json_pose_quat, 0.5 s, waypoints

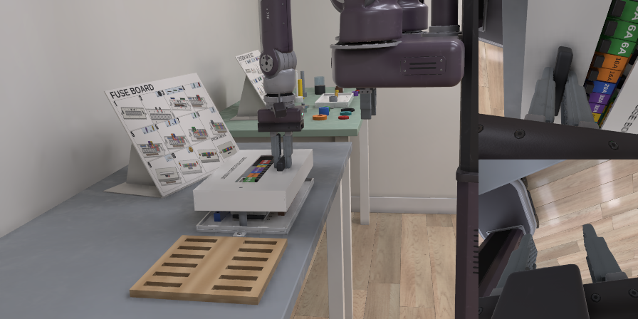R 186 -425 132, 0 0 -100, 0 -100 0, 58. L 276 66 102, 0 0 -100, 99 15 0, 14. Base. Camera -186 1347 427, 40 -89 -22, -92 -39 -6
{"right": {"position": [0.186, -0.425, 0.132], "rotation": [0.002, -1.000, 0.002, 0.000], "gripper": 0.058}, "left": {"position": [0.276, 0.066, 0.102], "rotation": [0.002, -0.651, -0.759, 0.000], "gripper": 0.014}, "base": [0.000, 0.000, 0.000]}

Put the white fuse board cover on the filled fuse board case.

{"right": {"position": [0.185, -0.426, 0.132]}, "left": {"position": [0.276, 0.066, 0.092], "rotation": [-0.001, -0.652, -0.758, -0.001], "gripper": 0.000}}
